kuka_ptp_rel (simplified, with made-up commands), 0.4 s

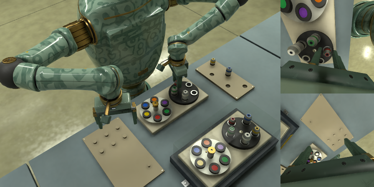R joints 129 62 -114 116 -109 106 -133, 431 -299 1042, 0 0 -100, -49 -87 0, 108. L joints 116 19 -120 130 107 -73 19, 321 70 909, 1 1 -100, -94 34 -1, 36. Torso joints 302. Camera 936 -494 1764, -58 34 -74, 58 81 -8

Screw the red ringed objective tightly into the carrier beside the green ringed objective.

L: PTP_REL {A1 -0.08, A2 0.08, A3 -0.04, A4 -0.01, A5 -0.04, A6 -0.03, A7 0.01}
L: GRIP(31.3)
